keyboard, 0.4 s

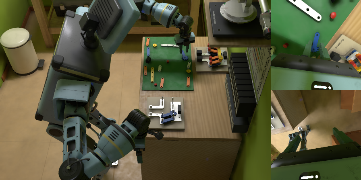R -45 1342 802, 0 100 0, -5 0 -100, 110. L 216 1519 1582, 0 100 0, 98 0 20, 27. Base. Camera 1563, -4 76 64, 100 5 0

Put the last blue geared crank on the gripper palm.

L> f9
